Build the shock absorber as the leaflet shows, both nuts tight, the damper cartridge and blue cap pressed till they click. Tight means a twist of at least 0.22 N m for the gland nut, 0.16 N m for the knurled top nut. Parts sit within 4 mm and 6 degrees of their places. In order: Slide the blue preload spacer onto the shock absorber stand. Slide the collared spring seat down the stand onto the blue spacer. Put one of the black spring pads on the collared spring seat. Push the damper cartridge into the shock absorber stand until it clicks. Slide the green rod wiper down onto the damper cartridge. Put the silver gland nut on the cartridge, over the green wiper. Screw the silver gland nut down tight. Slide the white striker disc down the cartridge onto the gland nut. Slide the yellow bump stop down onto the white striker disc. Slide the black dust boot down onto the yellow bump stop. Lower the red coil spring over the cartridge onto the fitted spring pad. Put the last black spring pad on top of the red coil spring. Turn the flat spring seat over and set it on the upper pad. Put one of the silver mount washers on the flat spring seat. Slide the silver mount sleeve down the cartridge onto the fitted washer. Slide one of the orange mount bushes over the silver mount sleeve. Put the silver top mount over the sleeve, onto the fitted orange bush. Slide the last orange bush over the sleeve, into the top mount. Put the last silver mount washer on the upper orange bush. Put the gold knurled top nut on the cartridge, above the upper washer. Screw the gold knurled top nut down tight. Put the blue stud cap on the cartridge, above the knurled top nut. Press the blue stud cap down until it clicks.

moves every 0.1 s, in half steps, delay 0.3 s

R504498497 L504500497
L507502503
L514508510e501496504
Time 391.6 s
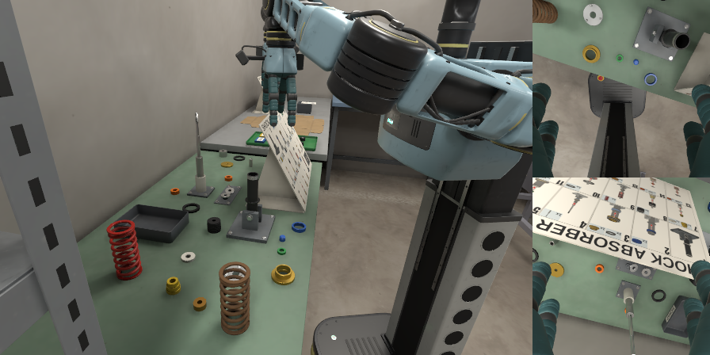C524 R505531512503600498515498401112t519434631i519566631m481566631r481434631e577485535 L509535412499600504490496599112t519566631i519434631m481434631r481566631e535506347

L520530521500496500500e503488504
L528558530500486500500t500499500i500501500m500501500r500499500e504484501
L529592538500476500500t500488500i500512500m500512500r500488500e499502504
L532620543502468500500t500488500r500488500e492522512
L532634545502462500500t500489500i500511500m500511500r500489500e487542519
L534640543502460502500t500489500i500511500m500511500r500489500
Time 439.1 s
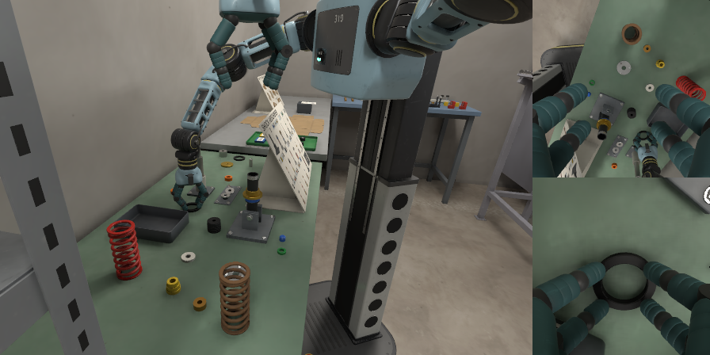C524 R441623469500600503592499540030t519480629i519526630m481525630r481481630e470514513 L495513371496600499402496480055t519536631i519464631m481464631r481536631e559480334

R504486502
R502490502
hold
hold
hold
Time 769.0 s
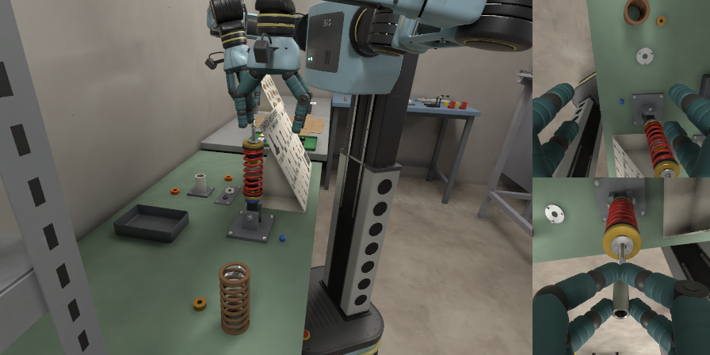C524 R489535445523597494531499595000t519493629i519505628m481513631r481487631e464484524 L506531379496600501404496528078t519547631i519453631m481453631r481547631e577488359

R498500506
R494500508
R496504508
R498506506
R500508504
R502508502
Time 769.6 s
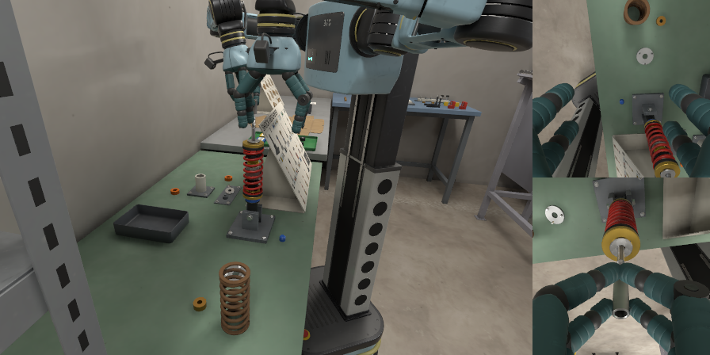C524 R488535446523597494532499595000t519493629i519505628m481513631r481487631e464484525 L506531379496600501404496528078t519547631i519453631m481453631r481547631e577488359

R502510502
R502512502
hold
hold
hold
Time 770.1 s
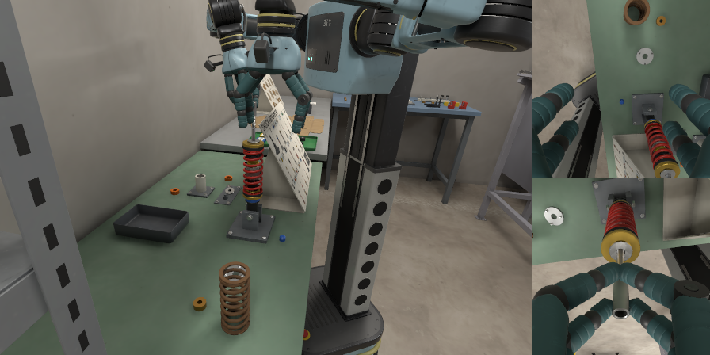C524 R488537446523597494531499595000t519493629i519505628m481513631r481487631e464485525 L506531379496600501404496528078t519547631i519453631m481453631r481547631e577488359

R502500504
hold
hold
R500520504
R498542504
R500562502
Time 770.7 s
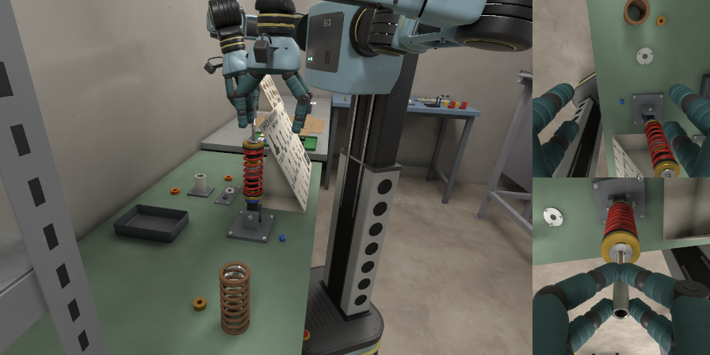C524 R488538446523597494531499595000t519493629i519505628m481513631r481487631e464486525 L506531379496600501404496528078t519547631i519453631m481453631r481547631e577488359

R500572502
R500568502
R500552502
R500532504
Rt500506497
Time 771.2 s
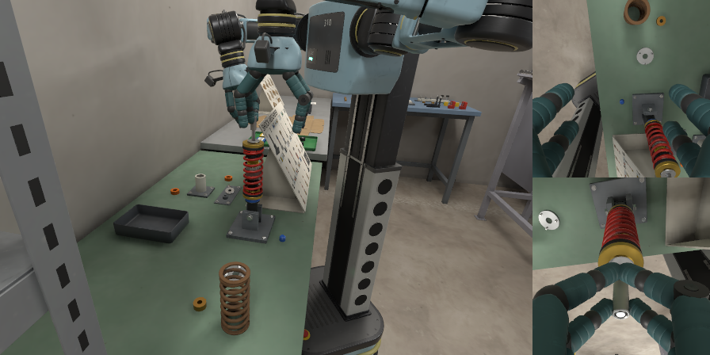C524 R488547446523597494531498595000t519493629i519505628m481513631r481487631e464489524 L506531379496600501404496528078t519547631i519453631m481453631r481547631e577488359

Rt500501499i500497498m500488495r500512495
Rt500491502i500509502m500501499r500499499
Rt500484502i500518503m500510500r500491500
Rt500485502i500518503m500512500r500489500
Rr500491501
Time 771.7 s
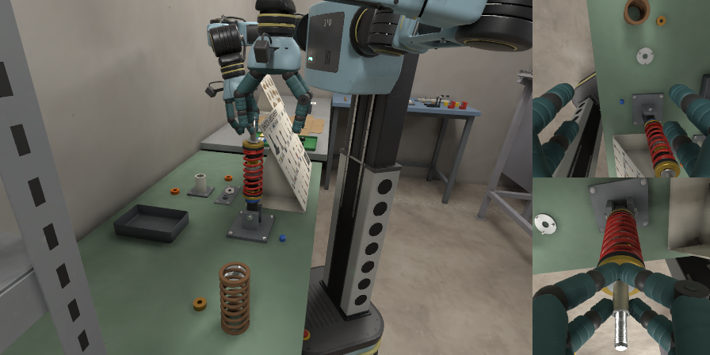C524 R488552446523597494531499595000t519491629i519506628m481513631r481486631e464493524 L506531379496600501404496528078t519547631i519453631m481453631r481547631e577488359

Rm500505501r500496501
Rm500501500
hold
hold
hold
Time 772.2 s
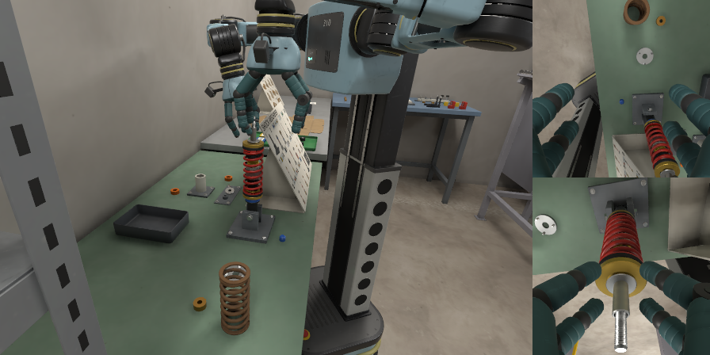C524 R487552446523597494531499595031t519476631i519523631m481525631r481476631e464493524 L506531379496600501404496528078t519547631i519453631m481453631r481547631e577488359

R486500510
R468502518500502500500t500494500i500506500m500506500r500494500e496492514
R446508531502510502500t500492500i500508500m500508500r500492500e494494530 Le498500500
R427516543502520504500
R411528557502530506500
R403542569504540508500
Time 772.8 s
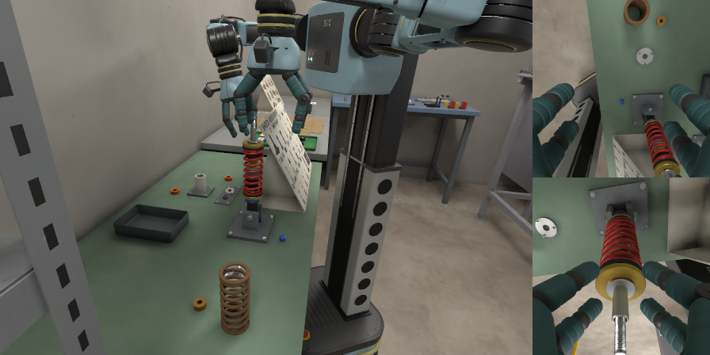C524 R485553447523597494532498595037t519473631i519526631m481527631r481473631e464492525 L506532379496600501404496528078t519547631i519453631m481453631r481547631e577488359

R401552573504544508500
R403560575506548510500
R407566575506548510500
R409568575508548510500
R415574577508548508500
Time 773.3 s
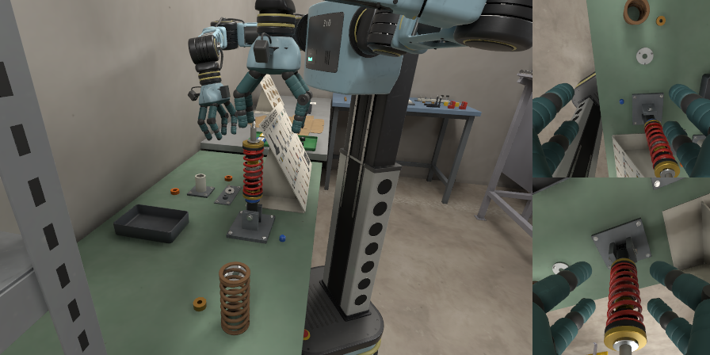C524 R467560458518598491553498585047t519468631i519531631m481532631r481468631e462493537 L506531379496600501404496528078t519547631i519453631m481453631r481547631e577488359

R419578577508550508500
R421582577508550508500
R421586575508550506500
R421588575510548506500
R423588575510548506500
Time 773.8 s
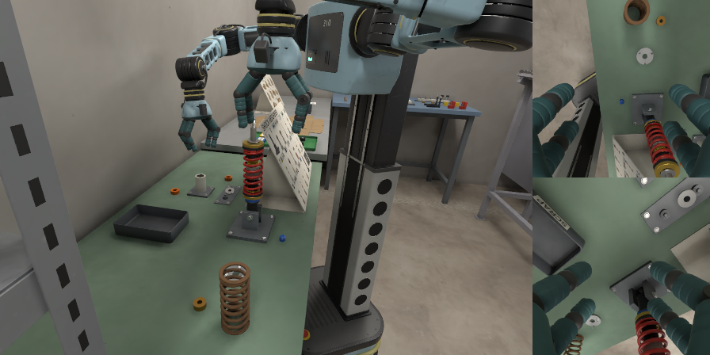C524 R449576474509599492580498560047t519468631i519531631m481532631r481468631e463499549 L506531379496600501404496528078t519547631i519453631m481453631r481547631e577488359

R425590575510548506500
R427590575510548506500
R429592573510550504500
R433592571510548504500
R439590563508546504500
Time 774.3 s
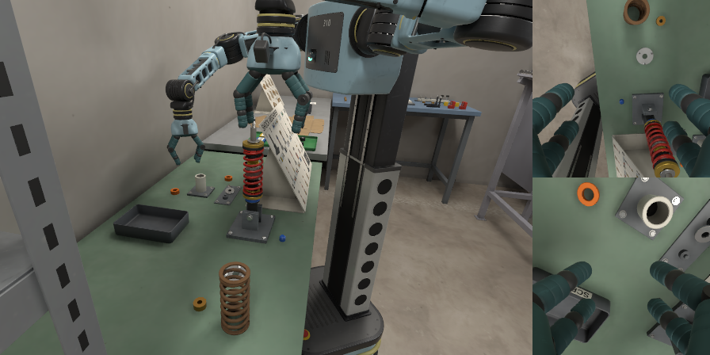C524 R435592486505600496594497534047t519468631i519531631m481532631r481468631e465504551 L506531379496600501404496528078t519547631i519453631m481453631r481547631e577488359

R447584555508542504500
R459570542506534504500
R472556530506526502500
R484536518504516502500
R494518508
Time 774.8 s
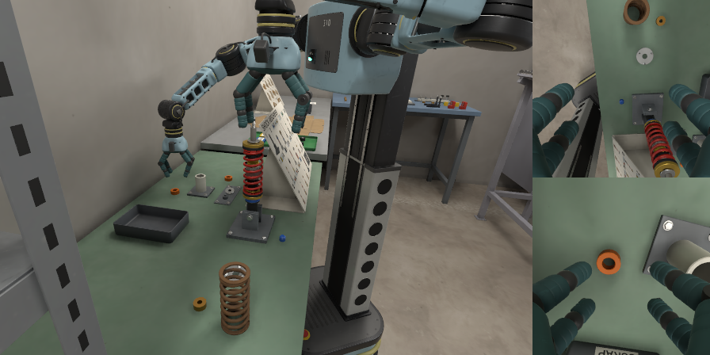C524 R422611499503600501600497501047t519468631i519531631m481532631r481468631e467515544 L505531379496600501404496528078t519547631i519453631m481453631r481547631e577488359

hold
hold
hold
hold
hold
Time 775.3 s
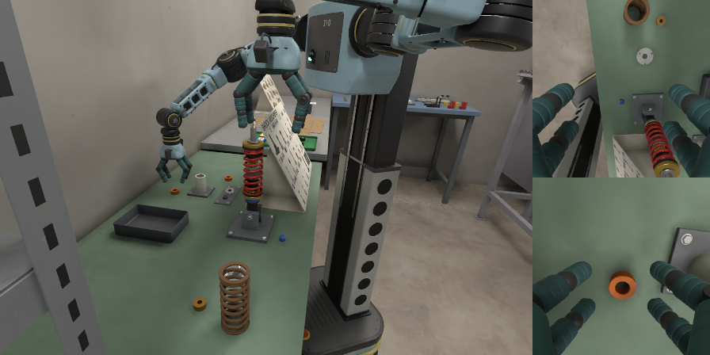C524 R420615501502600503600498494047t519468631i519531631m481532631r481468631e468519540 L506531379496600501404496528078t519547631i519453631m481453631r481547631e577488359

hold
R502498500
R502498498
hold
R502498500
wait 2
R502512500
R504526498
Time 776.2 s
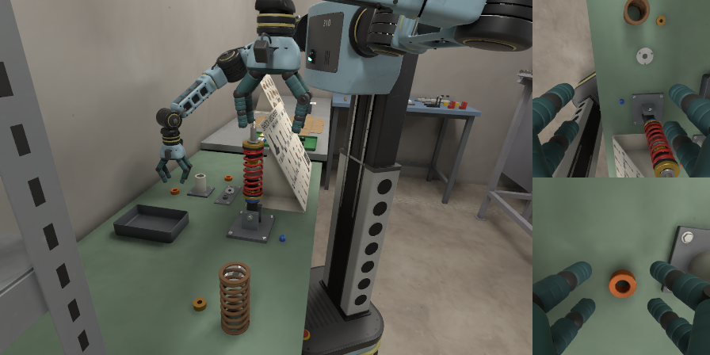C524 R420615501502600503600498494047t519468631i519531631m481532631r481468631e468519540 L506531379496600501404496528078t519547631i519453631m481453631r481547631e577488359

R504540498
R504546500
R504542500
R504534502
R504520502
R502512504
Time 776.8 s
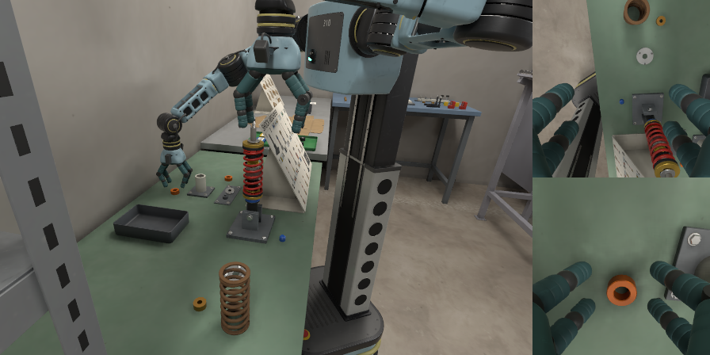C524 R420621500503600503600498494047t519468631i519531631m481532631r481468631e471524534 L506531379496600501404496528078t519547631i519453631m481453631r481547631e577488359

R502504504
hold
hold
hold
hold
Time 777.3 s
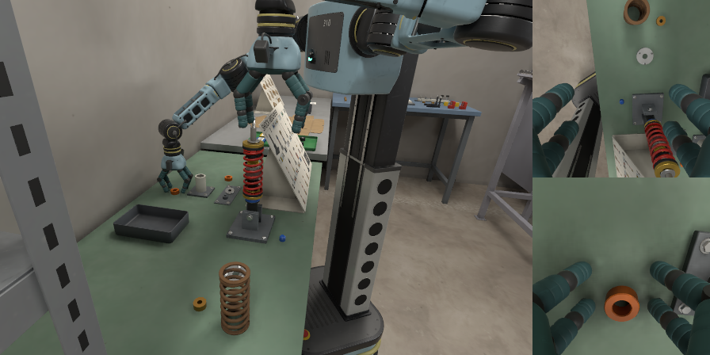C524 R420625501502600503600498494047t519468631i519531631m481532631r481468631e473526530 L506531379496600501404496528078t519547631i519453631m481453631r481547631e577488359

Rt500512500i500488500m500488500r500512500
hold
Rt500505500i500495500m500495500r500505499
Rt500507498i500489497m500489497r500512496
Rt500514495i500479492m500478492r500523491
Rt500520491i500470485m500468485r500532485
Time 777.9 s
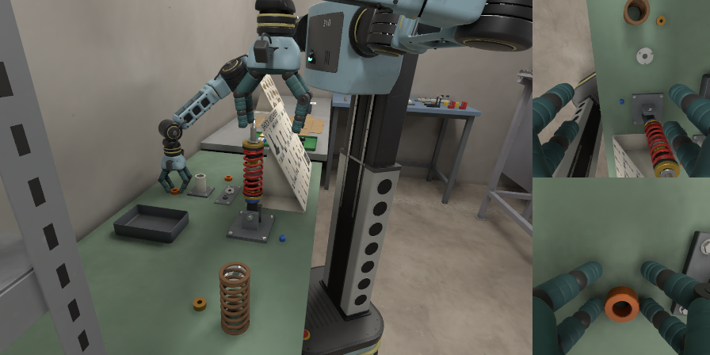C524 R420625501502600503600498494028t519478631i519522631m481523631r481477632e473526530 L506531379496600501404496528078t519547631i519453631m481453631r481547631e577488359

Rt500514494i500478489m500470486r500530486
Rt500490505i500515507m500498501r500502501
hold
Rm500497501
Rm500496500r500504500
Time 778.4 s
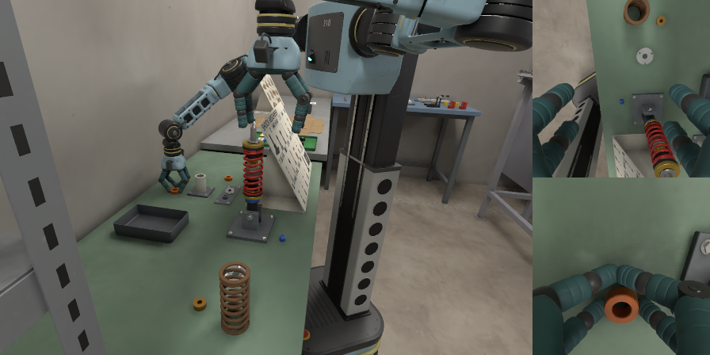C524 R420625501502600503600498494000t519492626i519503624m481521630r481480630e473526530 L506531379496600501404496528078t519547631i519453631m481453631r481547631e577488359

R502496502m500495499
R502492502i500501500m500494499r500506499
R502486502
R502478504r500507499
R504470504m500493498r500507498
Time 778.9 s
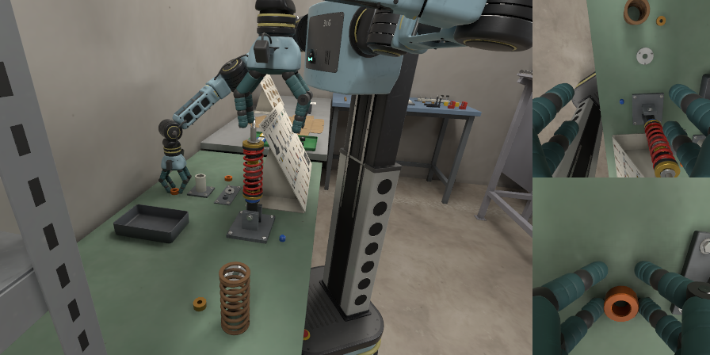C524 R420625501502600503600498494021t519481631i519519631m481522632r481478632e473526530 L506531379496600501404496528078t519547631i519453631m481453631r481547631e577488359

R504470504r500508498
R504478504m500492497
Rr500508497
Rm500491497r500509497
hold
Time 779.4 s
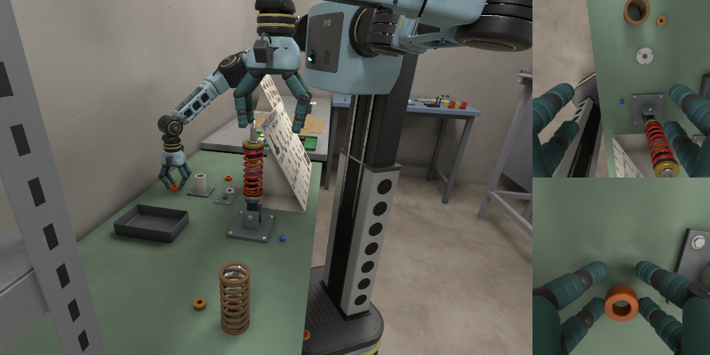C524 R420621501502600503600498494021t519481631i519519631m481522632r481478632e470523535 L506531379496600501404496528078t519547631i519453631m481453631r481547631e577488359

R504498502m500490497r500510497
hold
hold
Rm500489497r500511496
R504490500
R508474498m500488496r500512496
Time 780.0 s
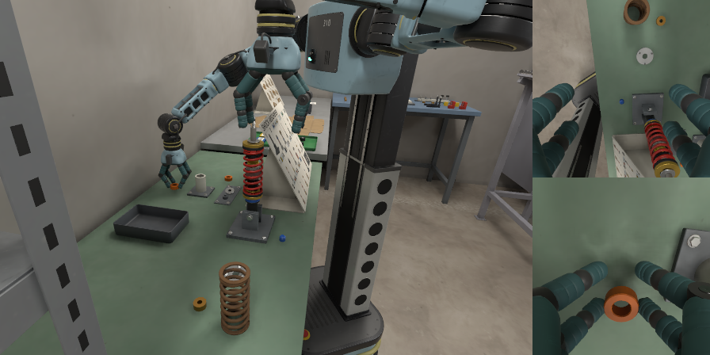C524 R420620501502600503600498494021t519481631i519519631m481521632r481479632e470522537 L506531379496600501404496528078t519547631i519453631m481453631r481547631e577488359

R514450492500498500500
R524426484498494500500m500487496e477444546
R536408476498486500500r500513496
R550396469500480500500m500487496
R562390461500476498500m500486496
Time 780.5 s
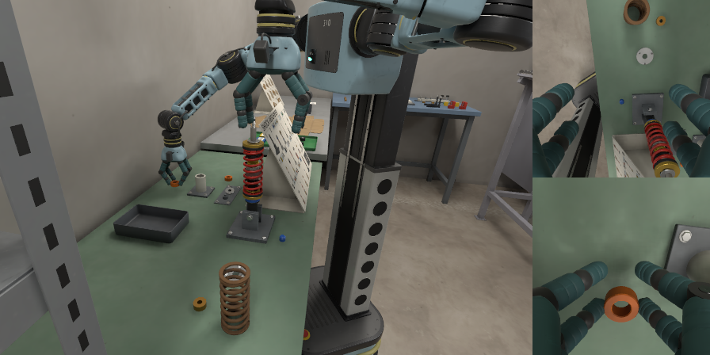C524 R422614499502600503600499495021t519481631i519519631m481521631r481479631e468517542 L505531379496600501404496528078t519547631i519453631m481453631r481547631e577488359

R569388453500474498500r500514495
R573388449500474498500m500486495
R577390447500474498500m500485495r500515495
R579392445500474498500
R583396443500472498500r500515495
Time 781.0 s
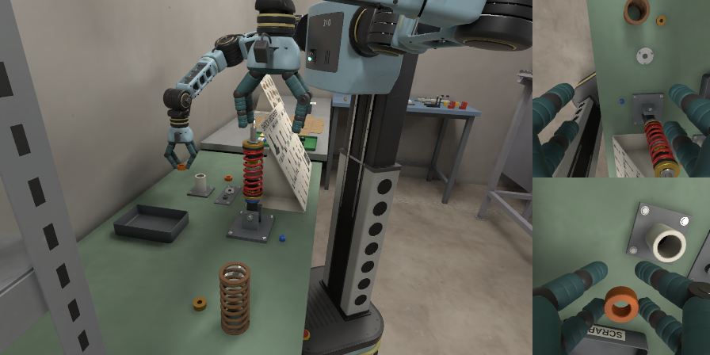C524 R431595493501600503600499508022t519481631i519519631m481521632r481479631e465506550 L506531379496600501404496528078t519547631i519453631m481453631r481547631e577488359

R585398441500472498500m500484495
R585398441500472498500r500516495
R585400439500472498500
R585402439502472498500m500483494
R585404437502472498500r500517494
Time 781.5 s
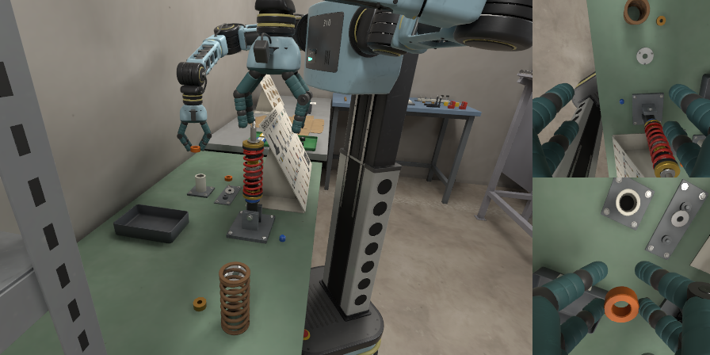C524 R446575482500600503597499526022t519481631i519519631m481521632r481479631e464496551 L506531379496600501404496528078t519547631i519453631m481453631r481547631e577488359

R587406435500472498500m500482494e497456444
R589408433500472498500
R591410431500474498500r500518494
R593414431500474498500m500481494
R595420427500474500500m500481493r500519494
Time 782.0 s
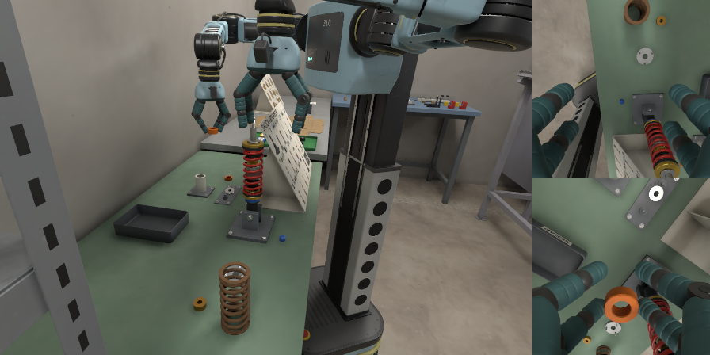C524 R464554468500600503589499545022t519481631i519519631m481521631r481479631e462486542 L506532379496600501404496528078t519547631i519453631m481453631r481547631e577488359

R595430429500474500500
R591442433500476500500m500481493
R581460443500478498500m500480493r500520493
R565482457498484498500
R544498471498488498500
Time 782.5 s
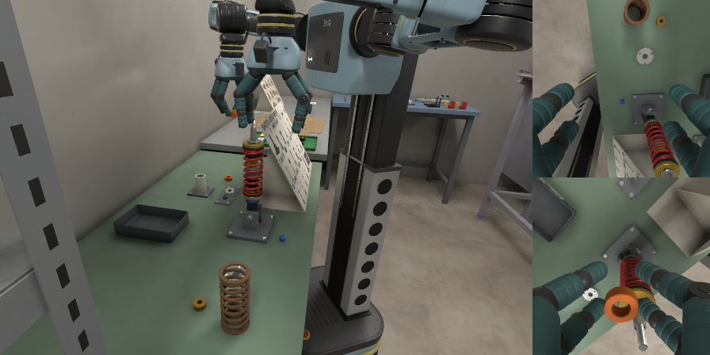C524 R480540455499600504581499559022t519481631i519519631m481521631r481479632e464480529 L506531379496600501404496528078t519547631i519453631m481453631r481547631e577488359

Rm500480492r500521492
Rm500479492
hold
hold
Rr500522492
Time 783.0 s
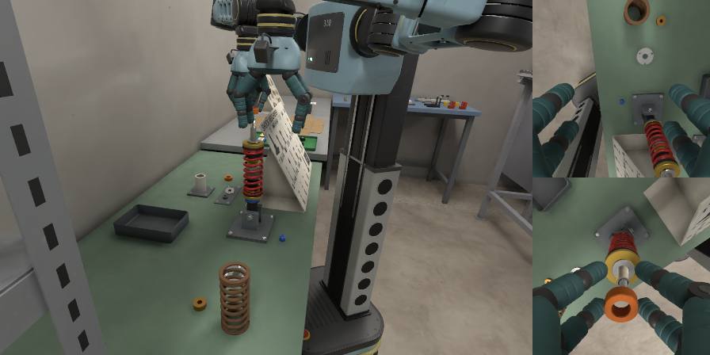C524 R490537447500600503575498566022t519481631i519519631m481521631r481479632e466478519 L506531379496600501404496528078t519547631i519453631m481453631r481547631e577488359

Rm500478491r500522491
R502500504
Rr500523491
hold
Rm500477491
hold
Rr500524490
hold
Rm500476490
R502500504
R502504506r500525490
R502506506r500525489
R502508506m500475490
R502510504
R502510504m500475489r500526489
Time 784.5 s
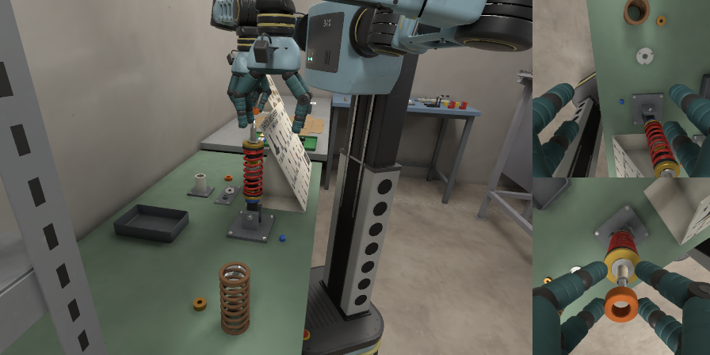C524 R490538448500600503575498566022t519481631i519519631m481521631r481479632e466479519 L506531379496600501404496528078t519547631i519453631m481453631r481547631e577488359

R504516504
R502524504m500474489
R502530504
R502530504r500527488
R502526504
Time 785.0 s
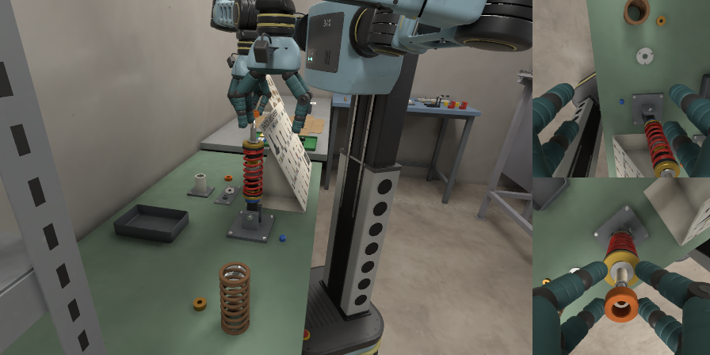C524 R490540448500600503575498566022t519481631i519519631m481521631r481479631e466480519 L506531379496600501404496528078t519547631i519453631m481453631r481547631e577488359

R502520504m500473488
R502526504
R502538502
R502548502r500528488
R502548504m500472488
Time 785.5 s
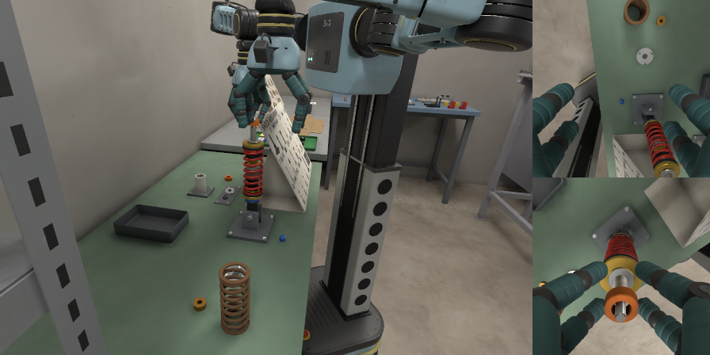C524 R490546448500600503575498566022t519481631i519519631m481521631r481479631e466482518 L506531379496600501404496528078t519547631i519453631m481453631r481547631e577488359

R502538504r500528487
R502522504m500472487
Rt500488500i500512500m500483491r500517491
Rt500487500i500513500m500487492r500514492
Rm500489493r500512493
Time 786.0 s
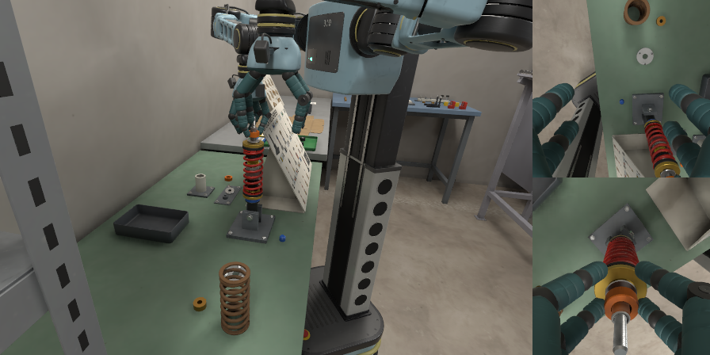C524 R490554448500600503575498566022t519481631i519519631m481520631r481479631e466486518 L506532379496600501404496528078t519547631i519453631m481453631r481547631e577488359

Rm500491495r500510495
Rm500492497r500509496
Rt500499500m500494498r500507497
Rm500496499r500505498
Rm500498499r500503499
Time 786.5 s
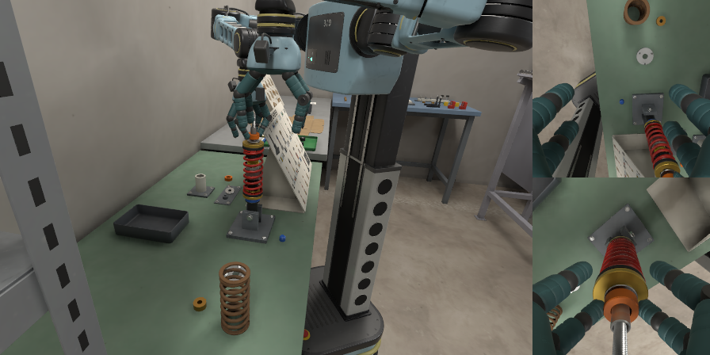C524 R490555448500600503575498566047t519469631i519532631m481521629r481479629e466486517 L506532379496600501404496528078t519547631i519453631m481453631r481547631e577488359

Rm500501500r500501500
Rm500502501r500499500
Rm500503501r500498501
Rm500504501r500496501
Rm500507502r500494502
R502500502m500507502r500493502
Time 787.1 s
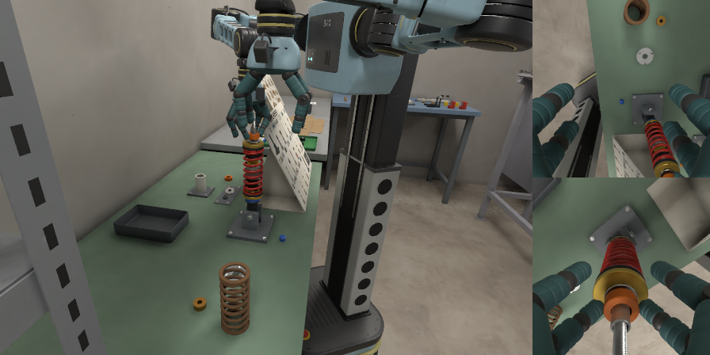C524 R490555448500600503575498566048t519468631i519532631m481523629r481477629e466486517 L506531379496600501404496528078t519547631i519453631m481453631r481547631e577488359

Rr500494501
Rm500503500
hold
hold
R492494518 L506498520
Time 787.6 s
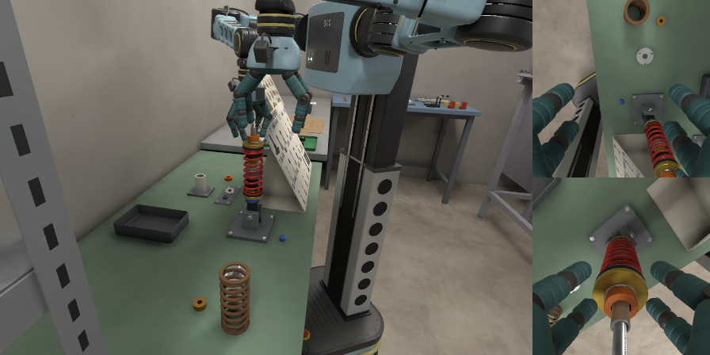C524 R491555448500600503575498566048t519468631i519532631m481531631r481469631e466486517 L506531379496600501404496528078t519547631i519453631m481453631r481547631e577488359

R478486534 L508498538500502500500
R461472556 L505502564500512500500
R449462575 L499508582500522500500t500495500i500505500m500506500r500496500
R439454595 L483526578500534500500
R435448607 L469546564500544500500i500505500
R433446617e500472628 L462566540500548500500t500497500i500503500m500503500r500496500
